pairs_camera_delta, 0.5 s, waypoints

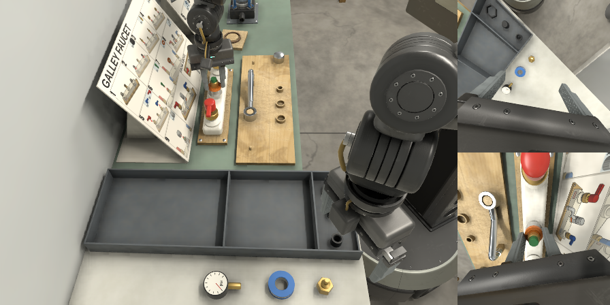R -39 -188 1017, 7 62 78, -98 18 -6, 34. L 182 127 551, 7 62 78, 42 69 -58, 110. Camera 761, -7 -62 -78

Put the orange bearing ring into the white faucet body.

R: position x=+2 y=+8 z=+9 grip=-5 | L: position x=+0 y=+0 z=+0 rotation rx=+0.0 ry=-0.1 rz=-0.1
